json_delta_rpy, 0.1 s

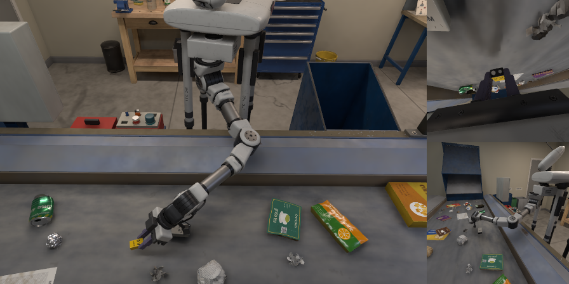R 921 -43 898, 38 -61 -69, 85 53 0, 25. Base. Camera 1294 300 1756, -72 -19 -67, -26 96 1

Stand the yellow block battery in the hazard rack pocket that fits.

{"arm": {"position": {"x": -2.9, "y": -2.3, "z": 7.3}, "rotation": {"roll": 1.3, "pitch": 0.6, "yaw": 1.0}, "grip": 0.00}}
